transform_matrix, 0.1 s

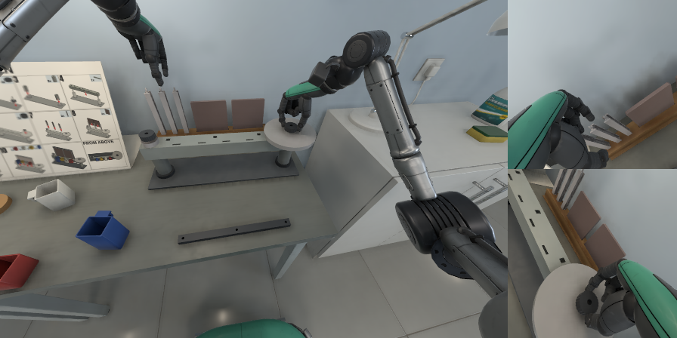R 614 -184 156, 0 -1 -100, 83 56 -1, 14, tips 5 27 125, 23 68 125, 7 44 72, -10 41 64, -22 41 58. L 734 158 247, 0 0 -100, -100 -1 0, 31, tips 15 -15 124, 15 -78 125, 6 -43 74, -10 -40 66, -21 -39 60. Base. Head -8 30. Camera 216 -13 415, 67 -12 -73, -13 -99 4
right matrix: -0.558 0.830 -0.002 0.614 0.830 0.558 -0.008 -0.184 -0.006 -0.006 -1.000 0.156; gripper: 0.014; thumb: 0.005 0.027 0.125; index: 0.023 0.068 0.125; middle: 0.007 0.044 0.072; ring: -0.010 0.041 0.064; little: -0.022 0.041 0.058
left matrix: 0.012 -1.000 0.000 0.734 -1.000 -0.012 0.000 0.158 0.000 0.000 -1.000 0.247; gripper: 0.031; thumb: 0.015 -0.015 0.124; index: 0.015 -0.078 0.125; middle: 0.006 -0.043 0.074; ring: -0.010 -0.040 0.066; little: -0.021 -0.039 0.060
base: 0.000 0.000 0.000
head: -0.139 0.524

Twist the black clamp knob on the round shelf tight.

right matrix: -0.557 0.831 -0.001 0.613 0.831 0.557 -0.009 -0.183 -0.007 -0.006 -1.000 0.157; gripper: 0.001; thumb: 0.018 0.033 0.123; index: 0.016 0.061 0.123; middle: 0.007 0.044 0.071; ring: -0.010 0.041 0.063; little: -0.021 0.041 0.057
left matrix: 0.011 -1.000 0.000 0.734 -1.000 -0.011 0.000 0.158 0.000 0.000 -1.000 0.247; thumb: 0.015 -0.014 0.124; index: 0.016 -0.078 0.125; little: -0.021 -0.040 0.060
